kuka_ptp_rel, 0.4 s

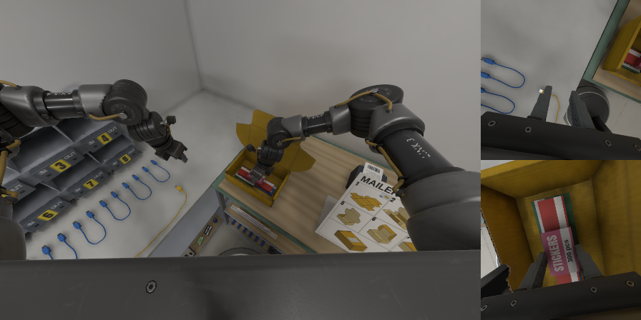R joints 84 15 -117 98 -54 -14 116, 491 -86 72, 10 14 -99, 81 -58 0, 49. L joints 93 39 -101 118 -73 -13 -38, 500 227 206, 21 -9 -97, -43 -90 0, 32. Torso joints 828. Base. Head -1 54. Camera 123 -1 714, 58 -1 -81, -2 -100 0

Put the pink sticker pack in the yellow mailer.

R: PTP_REL {A1 -0.09, A2 -0.05, A3 0.02, A4 -0.05, A5 0.00, A6 -0.07, A7 -0.01}
R: GRIP(44.5)
